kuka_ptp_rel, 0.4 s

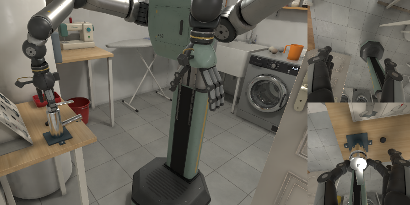R joints 106 20 -129 71 -66 28 -119, 622 -208 157, -9 1 -100, -19 -98 1, 39, tips 0 -30 145, 23 78 145, 0 27 146, -23 80 145. L joints 153 55 -141 124 -77 29 -123, 422 333 332, 0 0 -100, 0 -100 0, 126, tips 0 76 145, 23 -74 147, 0 -74 147, -23 -74 147. Torso joints 780. Base. Camera 913 622 573, -67 -60 -44, -68 73 5

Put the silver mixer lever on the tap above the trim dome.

R: PTP_REL {A1 0.35, A2 0.04, A3 0.15, A4 0.33, A5 -0.26, A6 0.06, A7 0.16}
R: GRIP(51.5)
R: SET_thumb({thumb_x 0.0, thumb_y -7.7, thumb_z 0.0})
R: SET_index({index_x 0.0, index_y 6.3, index_z -3.4})
R: SET_middle({middle_x 0.0, middle_y 9.2, middle_z 0.3})
R: SET_ring({ring_x 0.0, ring_y 6.9, ring_z -4.2})
L: PTP_REL {A1 0.06, A2 0.07, A3 -0.02, A4 0.05, A5 -0.04, A6 -0.01, A7 -0.01}
